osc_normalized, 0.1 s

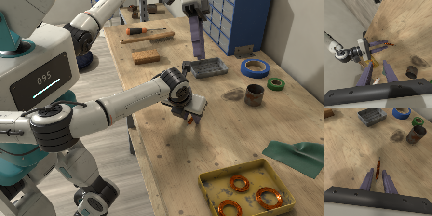R 490 247 18, 0 53 -85, 100 -1 0, 32. L 472 321 211, 40 -55 -73, -4 79 -62, 38. Camera 768 -458 678, -37 68 -63, 88 47 -1

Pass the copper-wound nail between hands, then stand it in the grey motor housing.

[0.000, 0.000, 0.000, 0.000, 0.000, 0.000, 1.00, 0.000, 0.000, 0.000, 0.000, 0.000, 0.000, 0.40]
